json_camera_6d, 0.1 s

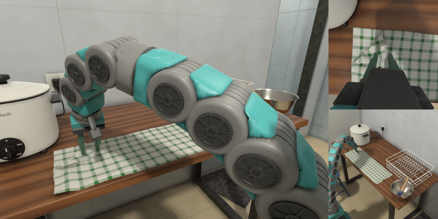R -227 121 587, -19 75 63, 89 -14 43, 30. Camera 341, -1 -94 -34
{"arm": {"position": [-0.227, 0.121, 0.587], "rotation": [-0.413, -0.646, 0.642, 0.891, -0.139, 0.432], "gripper": 0.030}}

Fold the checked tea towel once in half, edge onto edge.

{"arm": {"position": [-0.225, 0.130, 0.591], "rotation": [-0.414, -0.644, 0.644, 0.891, -0.142, 0.431], "gripper": 0.030}}
